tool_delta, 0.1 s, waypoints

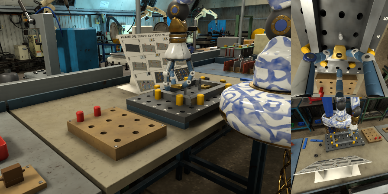R 111 202 816, 0 100 -1, 32 -1 -95, 58, tips 0 -27 147, 21 14 146, -50 29 147. Base. Camera 298, -1 29 96, 100 2 0

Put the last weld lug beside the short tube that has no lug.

R500500504500500500486t500505498i495492497m500500500 B500500500
